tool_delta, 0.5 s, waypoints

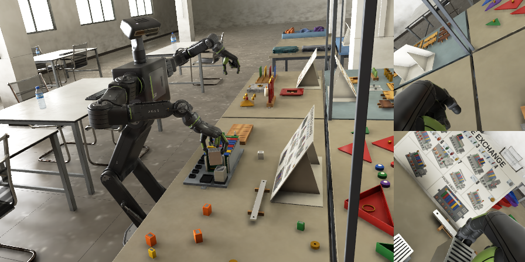R 15 567 1216, 5 100 -6, 100 -6 -8, 44, tips 15 18 124, 23 77 125, 6 77 125, -10 42 56, -22 42 51. L 171 420 2002, 0 100 -1, -100 0 -2, 35, tips 15 -12 124, 15 -81 126, 6 -43 74, -10 -41 66, -22 -39 59. Base. Camera 756, -4 36 93, 100 10 0

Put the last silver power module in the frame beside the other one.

R535476506492502434485t502528493i499485497m499486496r500500500l501499501 L500500500500500500499t500500500m500500500r500500500l500500500 B500500500
